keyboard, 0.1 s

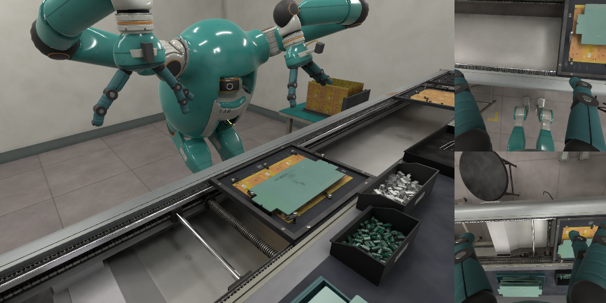R -160 169 498, -1 100 -1, 78 2 62, 126, tips 0 -96 132, 12 104 128, -12 74 147. L 234 220 771, 30 92 -23, -76 8 -65, 126, tips 0 75 145, 12 -103 129, -12 -103 129. Camera 484, -1 46 89, 100 3 0

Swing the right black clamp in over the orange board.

R> d12 f14
